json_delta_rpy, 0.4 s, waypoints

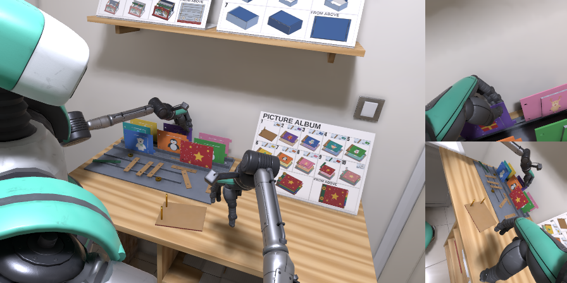R 448 16 167, -1 -2 -100, 13 99 -2, 86, tips 16 -4 124, 24 97 126, 6 97 125, -10 41 66, -21 39 60. L 633 587 120, 43 -6 -90, -67 -70 -27, 0, tips 15 -41 123, 23 -52 125, 7 -53 124, -10 -40 63, -21 -40 56. Base. Camera 74 -478 679, 49 75 -45, 86 -51 8

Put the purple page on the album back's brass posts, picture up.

{"right": {"position": {"x": -0.3, "y": 0.5, "z": 0.4}, "rotation": {"roll": 0.2, "pitch": 0.0, "yaw": -0.2}, "thumb": {"thumb_x": 0.0, "thumb_y": 0.1, "thumb_z": 0.0}, "index": {"index_x": 0.0, "index_y": 0.1, "index_z": 0.0}, "middle": {"middle_x": 0.0, "middle_y": 0.1, "middle_z": 0.0}, "ring": {"ring_x": 0.0, "ring_y": 0.1, "ring_z": -0.7}, "little": {"little_x": 0.5, "little_y": 0.3, "little_z": 0.1}}, "left": {"position": {"x": -0.5, "y": 0.5, "z": 31.6}, "rotation": {"roll": 0.1, "pitch": 0.0, "yaw": -0.3}, "thumb": {"thumb_x": 2.1, "thumb_y": -15.0, "thumb_z": -6.1}, "index": {"index_x": -1.5, "index_y": 7.8, "index_z": -3.0}, "middle": {"middle_x": -0.7, "middle_y": 5.6, "middle_z": -3.0}, "ring": {"ring_x": 0.0, "ring_y": 0.0, "ring_z": -3.5}, "little": {"little_x": -0.1, "little_y": -0.5, "little_z": -3.0}}, "base": {"forward": -0.1, "left": 0.0, "turn_left": 0.0}}
